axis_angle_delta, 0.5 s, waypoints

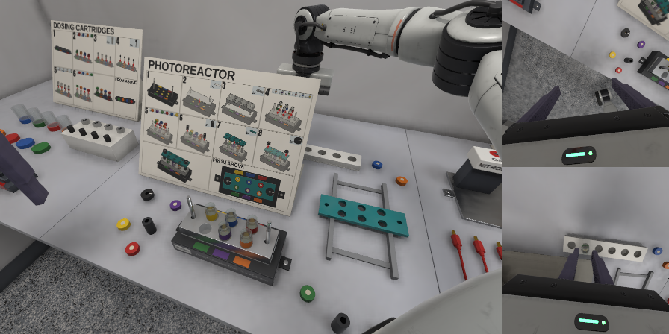R 598 -388 84, 0 0 -100, -71 -70 0, 31. L 495 225 186, 0 0 -100, -15 -99 0, 128. Base. Head -25 43. Camera 145 -35 449, 67 -31 -68, -42 -91 0

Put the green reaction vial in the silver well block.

right position: 0.1 0.0 -3.7; rotation: 0.02 -0.23 0.97 0.5
left rotation: -0.73 -0.44 0.53 0.1
base: 0.0 0.0 0.0
